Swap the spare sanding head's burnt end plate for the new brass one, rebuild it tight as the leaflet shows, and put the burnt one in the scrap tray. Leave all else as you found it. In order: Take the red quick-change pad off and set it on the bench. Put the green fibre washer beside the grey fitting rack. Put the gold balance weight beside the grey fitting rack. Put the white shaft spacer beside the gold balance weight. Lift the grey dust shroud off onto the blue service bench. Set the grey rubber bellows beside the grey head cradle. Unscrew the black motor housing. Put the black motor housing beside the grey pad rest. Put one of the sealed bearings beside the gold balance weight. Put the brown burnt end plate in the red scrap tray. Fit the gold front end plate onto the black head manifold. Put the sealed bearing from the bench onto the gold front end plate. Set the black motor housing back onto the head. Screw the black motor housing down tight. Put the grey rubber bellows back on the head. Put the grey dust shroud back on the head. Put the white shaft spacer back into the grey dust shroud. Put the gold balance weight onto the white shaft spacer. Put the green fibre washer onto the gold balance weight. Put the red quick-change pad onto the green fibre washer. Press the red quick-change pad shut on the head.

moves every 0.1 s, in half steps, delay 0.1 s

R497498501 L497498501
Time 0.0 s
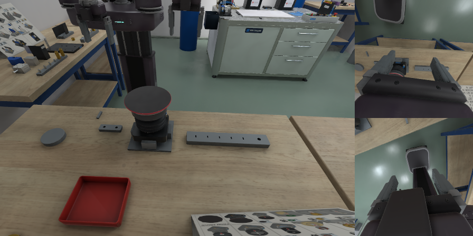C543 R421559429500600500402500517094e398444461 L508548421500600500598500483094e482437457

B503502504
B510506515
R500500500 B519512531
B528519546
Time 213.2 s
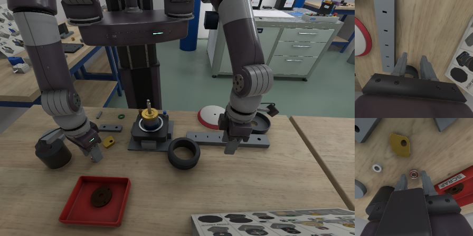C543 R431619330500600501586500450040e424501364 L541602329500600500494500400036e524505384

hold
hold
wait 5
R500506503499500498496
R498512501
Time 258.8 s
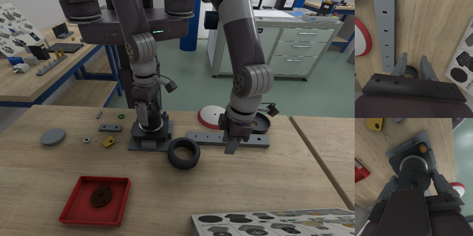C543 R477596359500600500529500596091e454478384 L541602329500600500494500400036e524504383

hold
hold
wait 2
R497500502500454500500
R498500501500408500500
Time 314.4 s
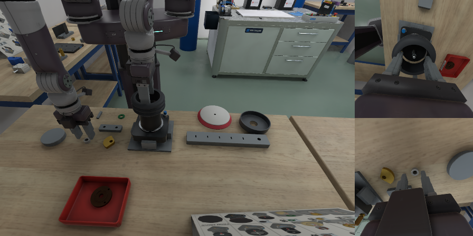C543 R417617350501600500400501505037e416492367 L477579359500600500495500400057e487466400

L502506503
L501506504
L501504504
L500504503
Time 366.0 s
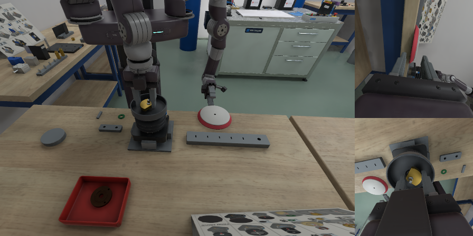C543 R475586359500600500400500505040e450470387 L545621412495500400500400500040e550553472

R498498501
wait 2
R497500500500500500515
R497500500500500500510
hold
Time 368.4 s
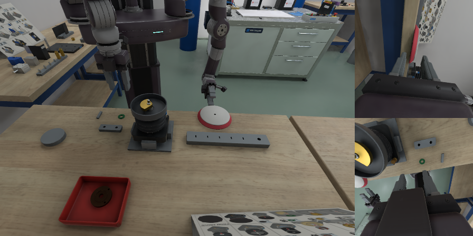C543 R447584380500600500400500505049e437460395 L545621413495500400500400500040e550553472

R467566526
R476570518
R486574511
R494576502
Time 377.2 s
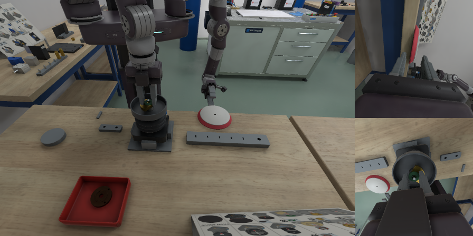C543 R477582358500600500400500505029e450467388 L545621412495500400500400500040e550553472

R497504502
R497504502
R496506501
R496506501
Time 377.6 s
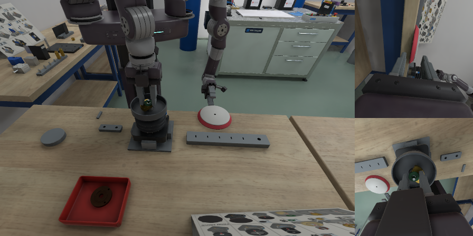C543 R477583358500600500400500505029e450468387 L545621412495500400500400500040e550553472

R496506501
R496498501
hold
R497500500
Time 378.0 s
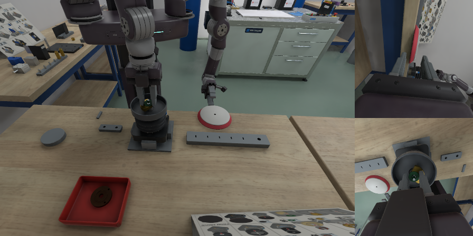C543 R477583358500600500400500505029e450468387 L545621412495500400500400500040e550553472

hold
hold
hold
hold
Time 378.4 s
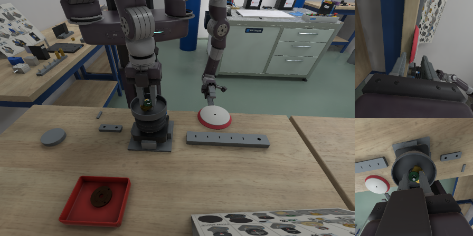C543 R477583358500600500400500505029e450468387 L545621412495500400500400500040e550553472

hold
R497500502
hold
hold
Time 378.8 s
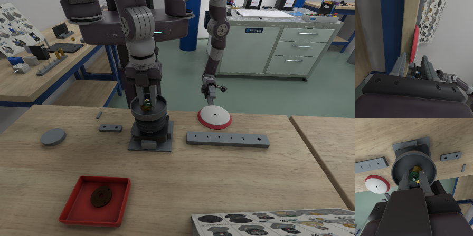C543 R477583358500600500400500505029e450468387 L545621412495500400500400500040e550553472

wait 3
R497502502
R498504501
hold
R497498500
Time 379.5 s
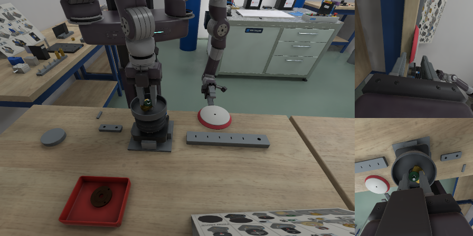C543 R477583359500600500400500505029e451468387 L545621412495500400500400500040e550553472

hold
hold
hold
hold
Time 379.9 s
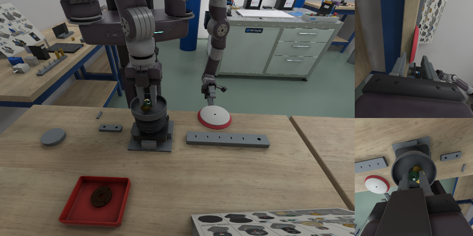C543 R477583359500600500400500505029e451468387 L545621412495500400500400500040e550553472

hold
R498500501500500500514
R498500501500500500504
R498500501500500500505
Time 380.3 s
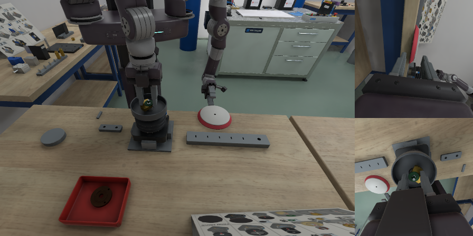C543 R477583359500600500400500505034e451468387 L545621412495500400500400500040e550553472

R497498500
hold
hold
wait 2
R498470501
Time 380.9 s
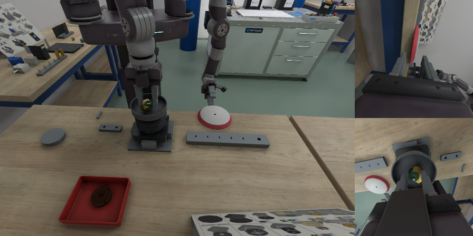C543 R477583358500600500400500505039e451468387 L545621412495500400500400500040e550553472

R500440500499498498491
R498424501
R497424502500500500485
R497424502
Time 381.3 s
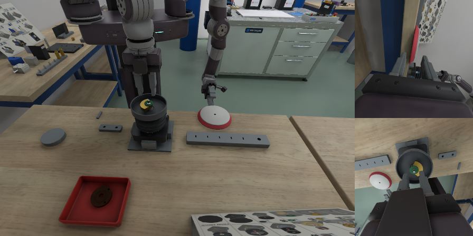C543 R477571358501600499400501504022e447461391 L545621412495500400500400500040e550553472

R498430501
R498456501
R497484502
hold
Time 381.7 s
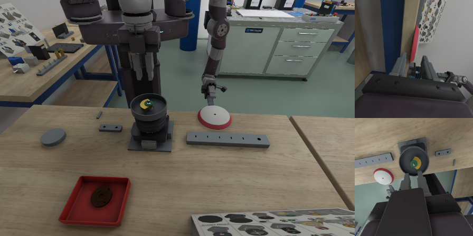C543 R477560359501600499400501505022e443454396 L545621412495500400500400500040e550553472

hold
hold
R497498500 L498498497
L498498491
L497498487
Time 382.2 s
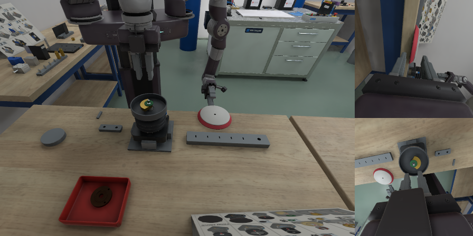C543 R477560359500600500400500505022e443454396 L545621412495500400500400500040e550553471

L497498487
L497498490
L497500492
L497500492
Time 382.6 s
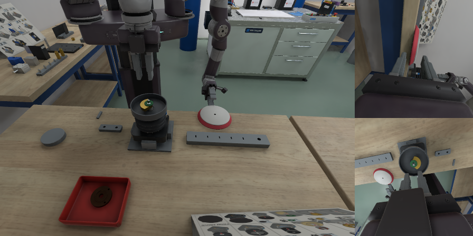C543 R477560359500600500400500505022e443454396 L545621409495500400500400500040e550553469

L497498490
L497498490
L497498490
L499498488
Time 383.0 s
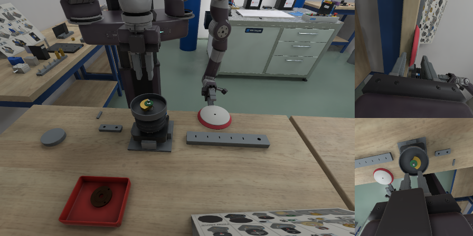C543 R477560359500600500400500505022e443454396 L544621407495500400500400500040e551553466

L496498488
L496498488
L494498489
L497498490500500500492
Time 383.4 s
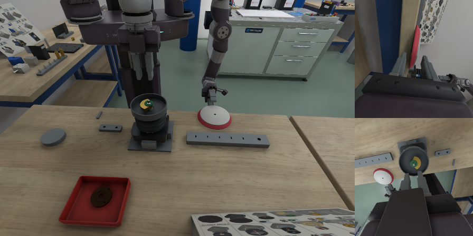C543 R477560359500600500400500505022e443454396 L544621404495500400500400500040e551553464

L497498490
L497498487
L497496487
L496496488
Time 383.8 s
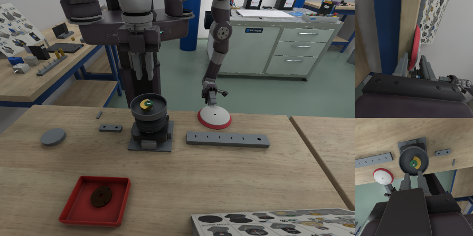C543 R477560359500600500400500505022e443454396 L544621401495500400500400500032e551553461

L497498490
L498498491
L498498491
L497498490
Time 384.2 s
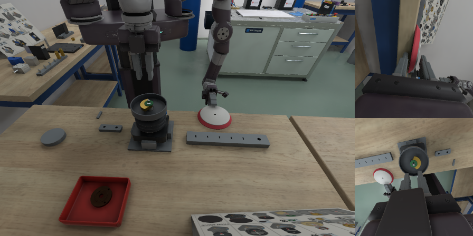C543 R477560359500600500400500505022e443454396 L544621399495500400500400500032e551553458

L497498490
L497498490
L498498491
hold
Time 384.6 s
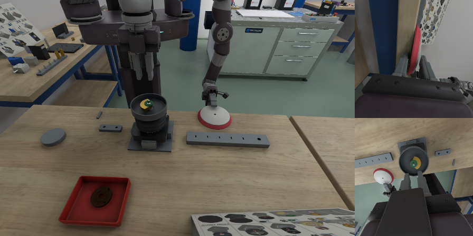C543 R477560359500600500400500505022e443454396 L544621397495500400500400500032e551553455

L497498500
hold
hold
L498498501499500498490
hold
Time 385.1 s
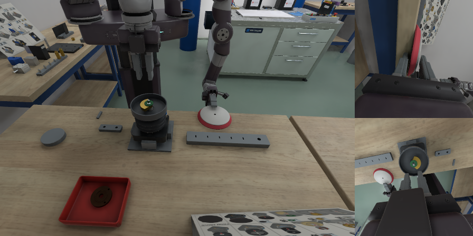C543 R477560359500600500400500505022e443454396 L544621396495500400500400500032e551553454

hold
L498498501500500500478
hold
hold
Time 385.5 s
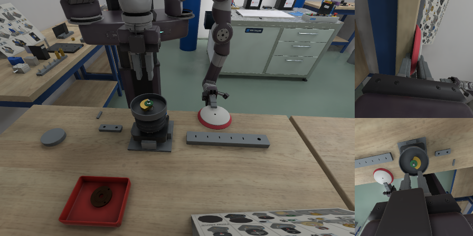C543 R477560359500600500400500505022e443454396 L544621396495500400500400500020e551553455

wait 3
L500484503
L499470506
L498452504500500500500
L495440504
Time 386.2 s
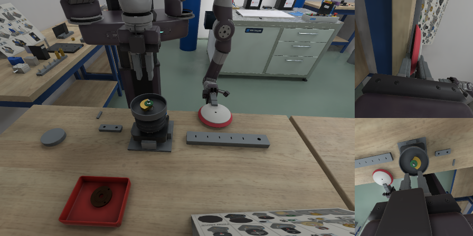C543 R477560359500600500400500505022e443454396 L544617397495501400500400499020e552550455

L491436502
L492438499
L493438498
L496438498498500504500
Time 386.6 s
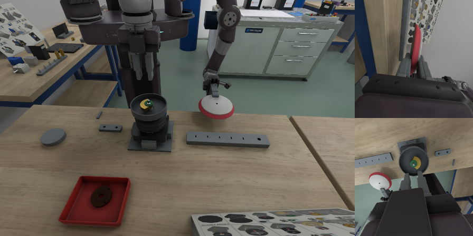C543 R477560359500600500400500505022e443454396 L543605397495501400500400499020e555538455

L495436496497500510500
L495438496498500517500
L495448496498502524500
L494462495499502531500
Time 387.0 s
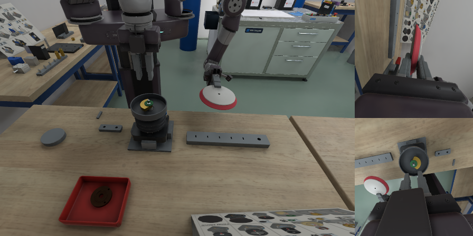C543 R477560359500600500400500505022e443454396 L542592396496501400509400498020e557525453

L495472496500502536500
L495478496501502537500
L495482496501502537500
L493484498500502536500
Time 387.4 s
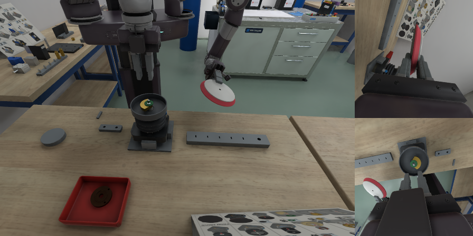C543 R477560359500600500400500505022e443454396 L542587394494501400535407497020e558520452

L493484498501504534500
L490484497503504536500
L492486496503504536500
L492488496501502537500
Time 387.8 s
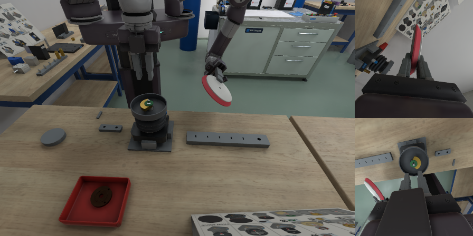C543 R477560359500600500400500505022e443454396 L540584394491501400559419494020e560517450

L493486498503504536500
L493486498503504536500
L490488497503504536500
L490488497503504536500
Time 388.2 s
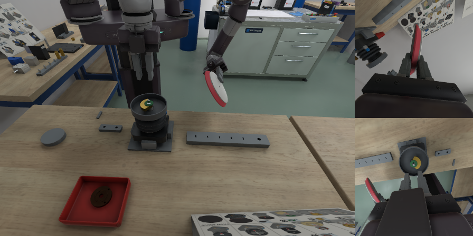C543 R477560359500600500400500505022e443454396 L539582393489501401578439490020e561515449

L490488497501504534500
L490490497504504535500
L489490496504504535500
L488490497504504535500
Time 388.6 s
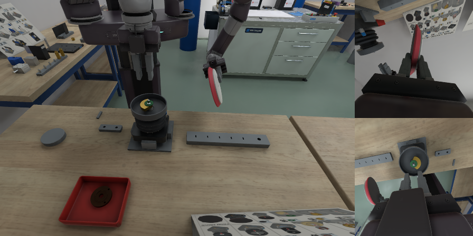C543 R477560359500600500400500505022e443454396 L538580392486501401591462486020e562514447

L488490497504504535500
L490490497505504536500
L490490497505504536500
L489490499504504535500
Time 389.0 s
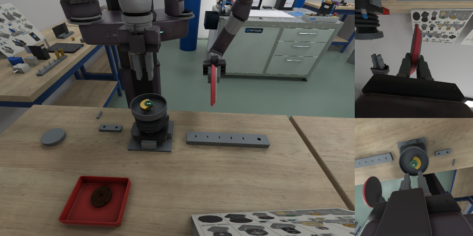C543 R477560359500600500400500505022e443454396 L536579391483501402598488483020e563512445

L489490499504504535500
L488490497505506536500
L488490497507506535500
L488492497507504535500
